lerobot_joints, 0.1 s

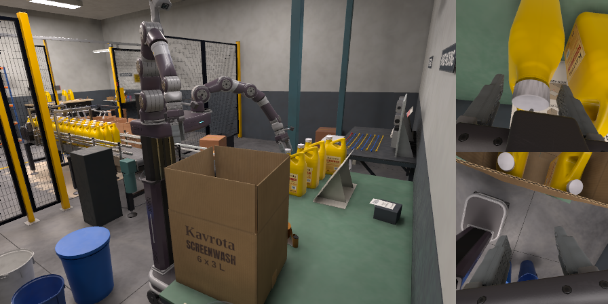R joints 22 1 20 127 1 24 127, 336 -299 543, 13 -5 -99, 50 -86 11, 60. L joints 48 70 25 50 48 28 84, 484 543 285, 43 -5 -90, 11 99 0, 75. Torso joints 980. Base. Camera 1121 -1089 806, -54 79 -29, 83 56 -3
{"right_j1.pos": 22.2, "right_j2.pos": 1.4, "right_j3.pos": 20.1, "right_j4.pos": 127.0, "right_j5.pos": 0.6, "right_j6.pos": 23.7, "right_j7.pos": 126.6, "right_grip.pos": 64, "left_j1.pos": 48.0, "left_j2.pos": 70.1, "left_j3.pos": 24.7, "left_j4.pos": 50.0, "left_j5.pos": 48.3, "left_j6.pos": 27.9, "left_j7.pos": 83.5, "left_grip.pos": 80, "t1.pos": 979.6, "forward.pos": 0.0, "left.pos": 0.0, "turn_left.pos": 0.0}

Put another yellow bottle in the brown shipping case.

{"right_j1.pos": 22.2, "right_j2.pos": 1.4, "right_j3.pos": 20.1, "right_j4.pos": 126.9, "right_j5.pos": 0.5, "right_j6.pos": 23.7, "right_j7.pos": 126.6, "right_grip.pos": 64, "left_j1.pos": 48.0, "left_j2.pos": 70.3, "left_j3.pos": 24.5, "left_j4.pos": 50.0, "left_j5.pos": 48.1, "left_j6.pos": 28.0, "left_j7.pos": 83.8, "left_grip.pos": 38, "t1.pos": 979.6, "forward.pos": -0.1, "left.pos": -0.1, "turn_left.pos": 0.0}
